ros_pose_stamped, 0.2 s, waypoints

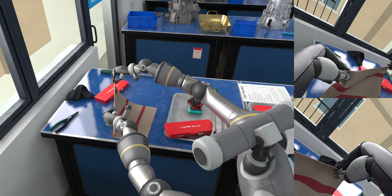R 879 -574 179, 49 -4 -87, 87 -7 49, 0, tips 14 30 106, 21 41 105, 5 41 105, -9 36 47, -18 35 42. L 820 -348 154, 11 -94 -31, -99 -12 1, 0, tips 11 -33 106, 18 -43 106, 4 -41 106, -10 -38 103, -23 -40 92. Camera 502 497 845, 15 -81 -57, -98 -18 0
right_pose: {position: {x: 0.8786, y: -0.5737, z: 0.1787}, orientation: {x: 0.711, y: 0.655, z: 0.173, w: 0.187}}
right_gripper: {position: 0.0000}
right_thumb: {thumb_x: 0.0139, thumb_y: 0.0301, thumb_z: 0.1056}
right_index: {index_x: 0.0207, index_y: 0.0410, index_z: 0.1052}
right_middle: {middle_x: 0.0052, middle_y: 0.0409, middle_z: 0.1052}
right_ring: {ring_x: -0.0085, ring_y: 0.0362, ring_z: 0.0469}
right_little: {little_x: -0.0183, little_y: 0.0349, little_z: 0.0424}
left_pose: {position: {x: 0.8200, y: -0.3482, z: 0.1537}, orientation: {x: 0.608, y: -0.535, z: 0.437, w: 0.391}}
left_gripper: {position: 0.0000}
left_thumb: {thumb_x: 0.0113, thumb_y: -0.0327, thumb_z: 0.1061}
left_index: {index_x: 0.0176, index_y: -0.0429, index_z: 0.1057}
left_middle: {middle_x: 0.0035, middle_y: -0.0412, middle_z: 0.1057}
left_ring: {ring_x: -0.0105, ring_y: -0.0382, ring_z: 0.1027}
left_little: {little_x: -0.0227, little_y: -0.0398, little_z: 0.0919}

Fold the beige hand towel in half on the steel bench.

right_pose: {position: {x: 0.8178, y: -0.5747, z: 0.1587}, orientation: {x: 0.712, y: 0.655, z: 0.172, w: 0.186}}
right_thumb: {thumb_x: 0.0136, thumb_y: 0.0459, thumb_z: 0.0994}
right_index: {index_x: 0.0181, index_y: 0.0340, index_z: 0.1028}
right_middle: {middle_x: 0.0045, middle_y: 0.0347, middle_z: 0.1019}
right_ring: {ring_x: -0.0080, ring_y: 0.0350, ring_z: 0.0472}
right_little: {little_x: -0.0180, little_y: 0.0349, little_z: 0.0424}
left_pose: {position: {x: 0.8166, y: -0.3407, z: 0.1457}, orientation: {x: 0.618, y: -0.570, z: 0.411, w: 0.352}}
left_thumb: {thumb_x: 0.0140, thumb_y: -0.0528, thumb_z: 0.0993}
left_index: {index_x: 0.0173, index_y: -0.0331, index_z: 0.1018}
left_middle: {middle_x: 0.0039, middle_y: -0.0367, middle_z: 0.1035}
left_ring: {ring_x: -0.0104, ring_y: -0.0379, ring_z: 0.1026}
left_little: {little_x: -0.0228, little_y: -0.0397, little_z: 0.0919}
